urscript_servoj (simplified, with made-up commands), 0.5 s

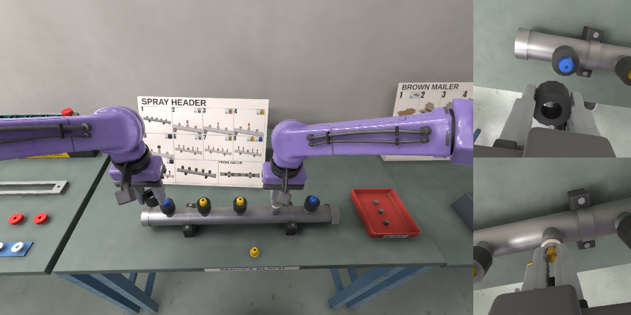R joints 129 29 49 109 -40 -75 83, 457 -110 129, 0 0 -100, -1 -100 0, 11. L joints 148 44 37 120 -35 -82 74, 426 205 182, 0 0 -100, 0 -100 0, 36. Torso joints 726. Base. Head 0 46. Camera 131 0 624, 70 0 -72, 0 -100 0
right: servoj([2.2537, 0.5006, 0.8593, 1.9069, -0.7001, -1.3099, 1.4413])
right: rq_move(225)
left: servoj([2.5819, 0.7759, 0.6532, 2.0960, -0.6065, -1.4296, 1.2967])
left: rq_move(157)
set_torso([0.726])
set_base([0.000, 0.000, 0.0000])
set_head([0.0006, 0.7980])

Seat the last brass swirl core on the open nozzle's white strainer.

right: servoj([2.2432, 0.4958, 0.8515, 1.9097, -0.7185, -1.2906, 1.4410])
right: rq_move(254)
left: rq_move(255)
